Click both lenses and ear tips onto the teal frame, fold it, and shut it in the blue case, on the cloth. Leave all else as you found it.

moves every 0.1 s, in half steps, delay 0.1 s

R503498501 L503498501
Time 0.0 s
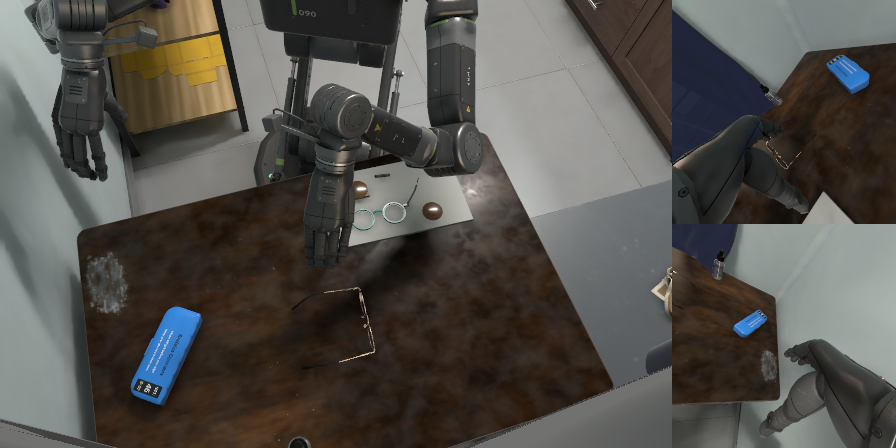C563 R410688383500600500484500401096t515488623i521606624m504606625r487607622l472604602e374688454 L497709354500600500517500599096t515512623i521394624m504394625r487393622l472396602e558711398

R504490503e497490504 L503492501
R502476504498500501500e495468513 L502476504498500501500e491488509
R503458505e495446522 L503458505e486472518
R503444505e500432522 L503444505e483458521
R503436505e501428517 L504438503e483448519
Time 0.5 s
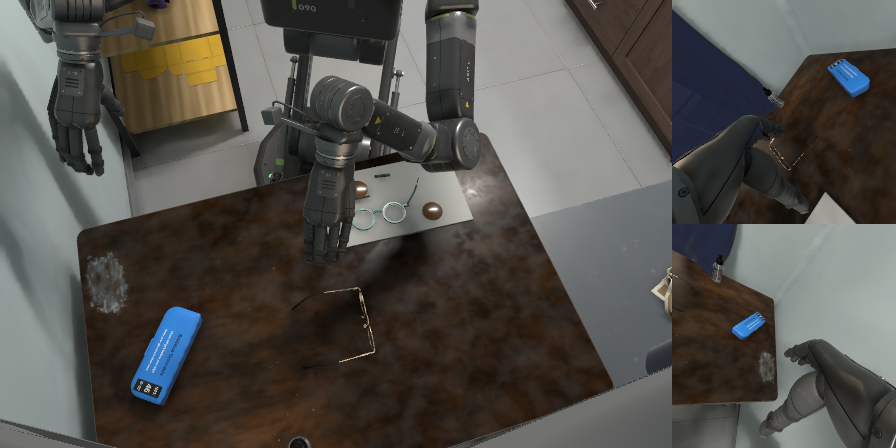C563 R410683384500600499484499401096t515488623i521606624m504606625r487607622l472604602e374683456 L497703355500600499517501599096t515512623i521394624m504394625r487393622l472396602e556709399

R503440501e502432514 L503440501e486448518
R502448499e504440514 L502448499e491450518
R502452499e504444514 L503454501e492452517
R503454501e502444514 L503456501e492454517
R504454503e502446513 L501454502e492456517
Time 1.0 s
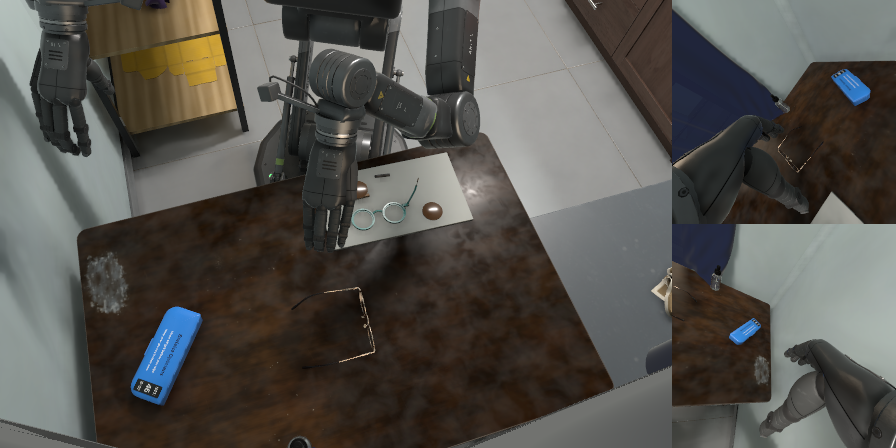C563 R410669384500600500483500401096t515488623i521606624m504606625r487607622l472604602e374667459 L497690355500600500517500599096t515512623i521394624m504394625r487393622l472396602e554696403

R503454501e503446512 L501454502e490456516
R502456499e502448510 L501456502e490458516
R502462499e502450510 L503464501e491462518
R503474501e500456513 L504474498e491470518
R503488501502500499500e500474509 L502490499502500499500e489488514
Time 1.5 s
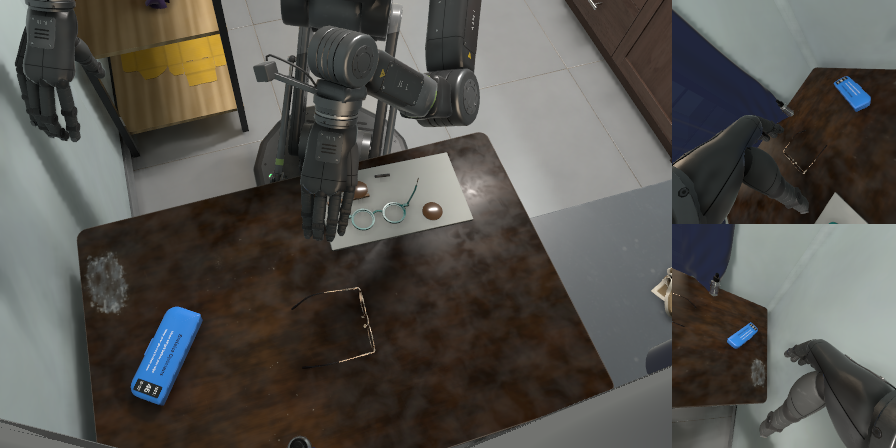C563 R410660384500600500484500401096t515488623i521606624m504606625r487607622l472604602e375654462 L497681354500600500517500599096t515512623i521394624m504394625r487393622l472396602e552686407

hold
hold
hold
R504492503498500501500 L504494503
R504494503
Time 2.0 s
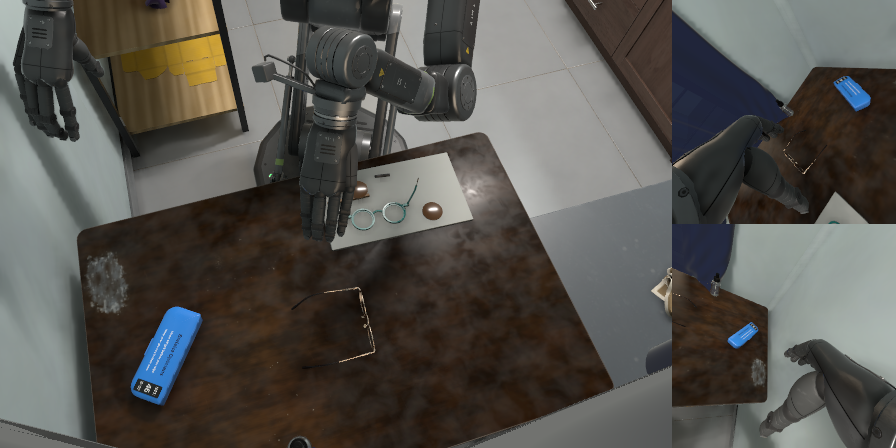C563 R410660383500600501484501401096t515488623i521606624m504606625r487607622l472604602e375651463 L497680354500600500517500599096t515512623i521394624m504394625r487393622l472396602e550685409

Lm500502500
Li498500500m500519499r500511501l500502501
Li496500500m500544485r500542494l502524507
Li495500500m501555462r502563467l506554496
Lm502540456r503550448l507561468
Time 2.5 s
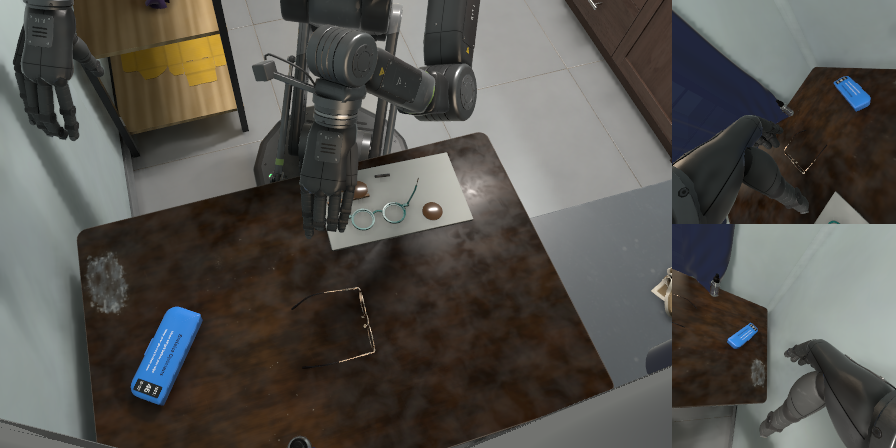C563 R410659383500600500484500401096t515488623i521606624m504606625r487607622l472604602e375651463 L497680354500600500517500599086t515512623i518395624m504428617r487423620l473411608e550684409

Li498500500l505538455
Lm501504488l501511465
Lm501501494l500500486
Li500501500m500500495r500500495l500499494
R505506502502500495500 L505488502t500494501i500506501e506490495
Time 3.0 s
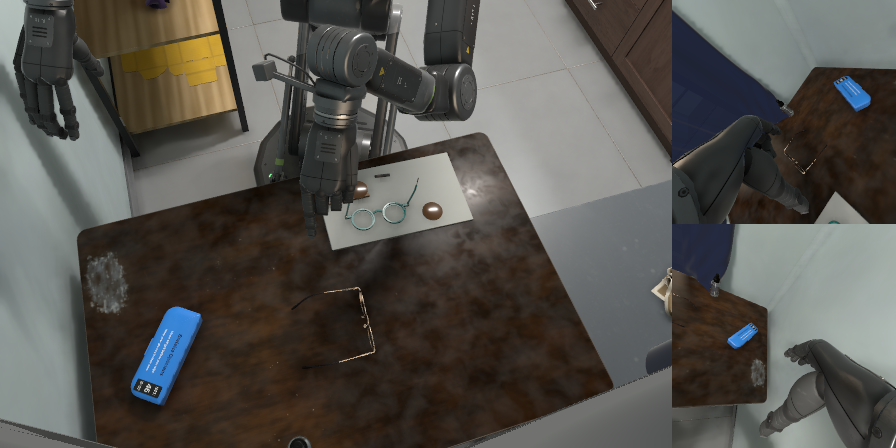C563 R410659383500600500484500401096t515488623i521606624m504606625r487607622l472604602e375651463 L497680354500600500517500599072t515512623i515395624m506457577r490460570l478462563e550684409

R512522503505502487500 L510474502t500489501i500511501e516476488
R522548505508504474500 L525472501498498501500t500488501i500514498e534472484
R531574505510504464500 L544484504500496500500t500489499i500514492e552482489
R538594506514506454500 L565508511500494500500t500490493i500514484e567506501
R544606508516506446500 L583532521501492502500t500488485i500510485
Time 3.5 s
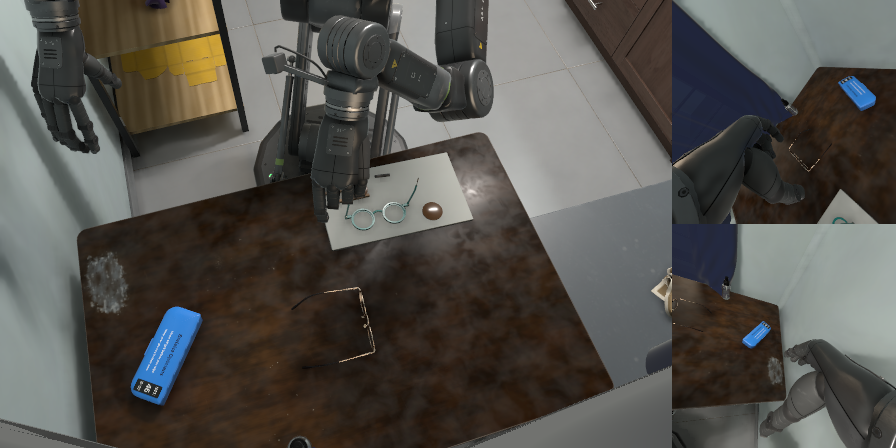C563 R415670384518598505482509402096t515488623i521606624m504606625r487607622l472604602e374655465 L502677354501600500515500599046t515497624i516415620m506456574r490460566l478461560e556681407

R544612508517508443500 L589556533501490502500t500489484i500503492
R544612508516508444500 L588572545500490500500t500493495i500502498
R541600507514508451500 L577582554500490500500t500494502i501507498m500500498r500499498l501499498
R535588508513506456500 L564590565500488500500t500500499i500501500m501500500r500499500l501500500
R529570506509504467500 L543594573500488500500t500496496i500503499m500500499r500500499l500500499
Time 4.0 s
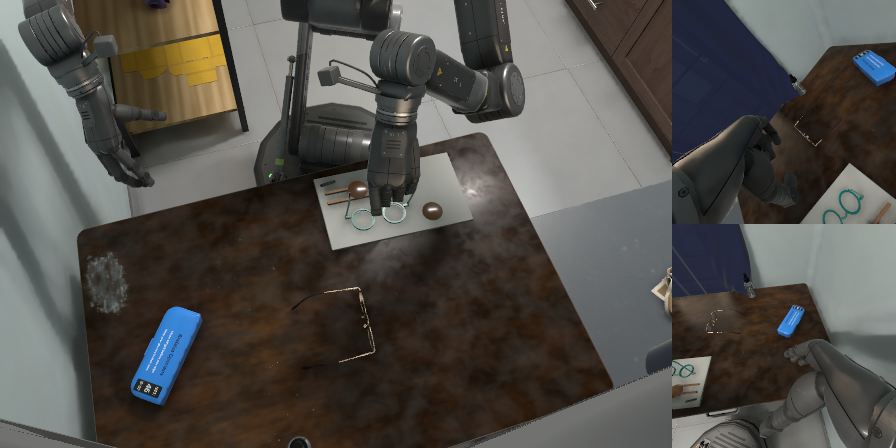C563 R427696386559579515485529406096t515488623i521606624m504606625r487607622l472604602e374668473 L522692364500600499507501600027t516483612i516426607m506456573r490460565l479461559e575693416

R522554505508504474500 L525594581502488499500t500502495i499496500m500500501r500500501l500500501
R515534504506502484500 L507594585502488499500
R508514503503502492500 L493590588500488500500
L477588586500490500500t500501500e507544565
L466584582500490500500
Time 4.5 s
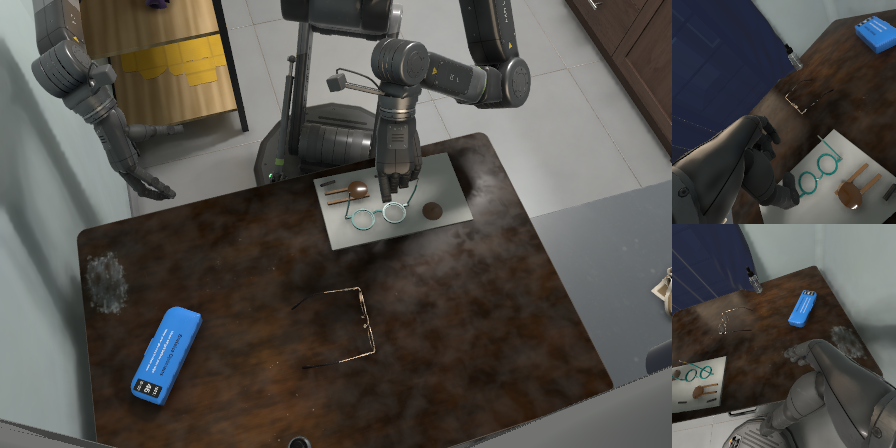C563 R431705386572567517489536407096t515488623i521606624m504606625r487607622l472604602e375674476 L525715383500600499497501600030t516484607i516422607m506456574r490460566l479461560e584708435

L463576571500492500500e481540558
L465568556500494500500e476538556
L474564539502496499500
L485562520502496499500
L497556508
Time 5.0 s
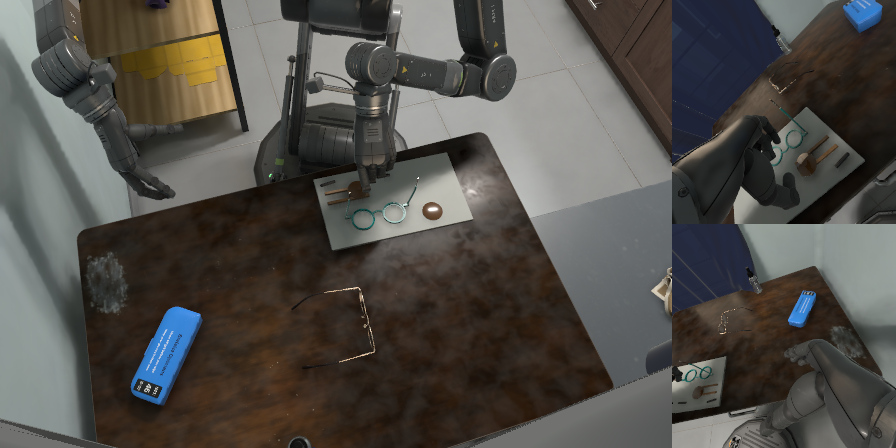C563 R431705387572568517488536407096t515488623i521606624m504606625r487607622l472604602e375674476 L517733397500600499491501600030t516484607i516422607m506456574r490460566l479461560e582717449

L503546501
L503530501
L502514499
hold
hold
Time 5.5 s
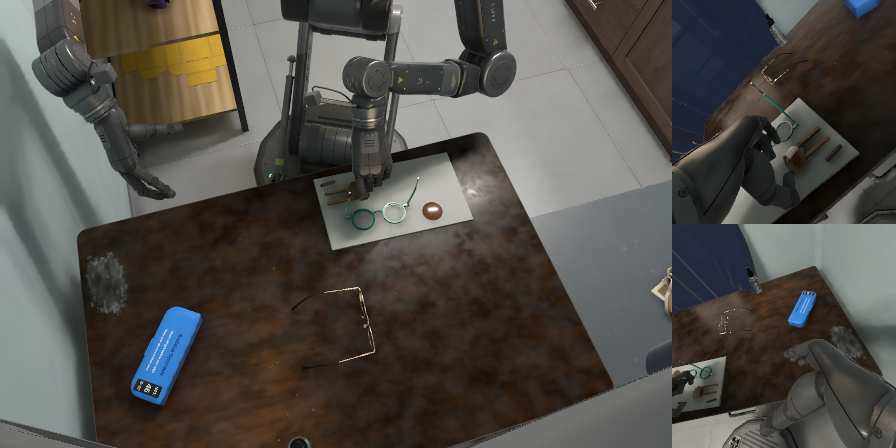C563 R431705387572568517488536407096t515488623i521606624m504606625r487607622l472604602e375674476 L517741398500600500490500600030t516484607i516422607m506456574r490460566l479461560e583719453

hold
hold
hold
R504498500 L503496501
R504496500
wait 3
L498512496
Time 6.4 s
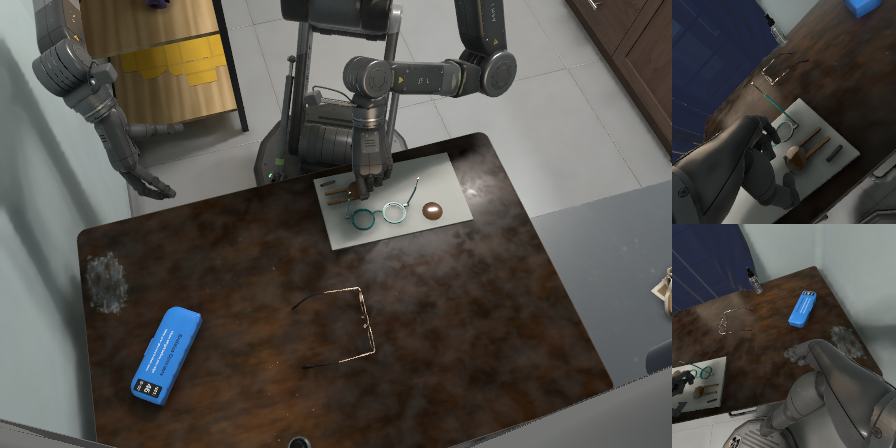C563 R431705387572568517488536407096t515488623i521606624m504606625r487607622l472604602e375674476 L517741398500600500490500600030t516484607i516422607m506456574r490460566l479461560e583719453

L497524493
L497532495
L501532497
L503524501
L503516501
